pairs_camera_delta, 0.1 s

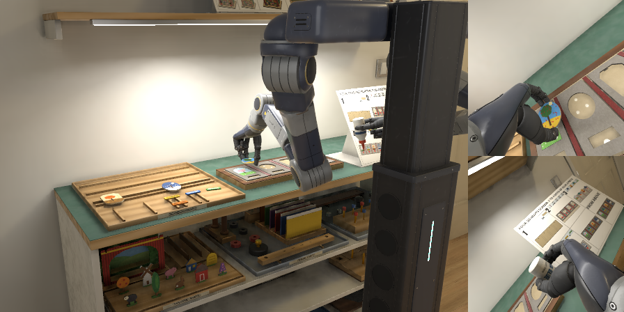R 443 -104 1558, -87 11 47, 44 -25 86, 33, tips 15 22 124, 23 70 125, 6 70 125, -10 42 57, -22 41 53. L 55 10 1532, 0 96 28, 53 24 -82, 54, tips 16 -11 125, 24 -80 125, 6 -80 125, -10 -42 57, -22 -42 52. Base. Camera 1337, -1 -96 -28

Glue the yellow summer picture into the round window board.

R: position x=+0 y=+0 z=+0 grip=-15 thumb thumb_x=+1 thumb_y=+7 thumb_z=-1 index index_x=-1 index_y=-5 index_z=-1 middle middle_x=+0 middle_y=-4 middle_z=-1 ring ring_x=+0 ring_y=+0 ring_z=+0 little little_x=+0 little_y=+0 little_z=+0 | L: position x=+37 y=-2 z=+19 rotation rx=+0.0 ry=+0.0 rz=-0.1 grip=-15 thumb thumb_x=+0 thumb_y=-8 thumb_z=+0 index index_x=-1 index_y=+4 index_z=+0 middle middle_x=+0 middle_y=+4 middle_z=-1 ring ring_x=+0 ring_y=+1 ring_z=+0 little little_x=+0 little_y=+0 little_z=+0 | base forward=+0 left=+0 turn_left=+0.0
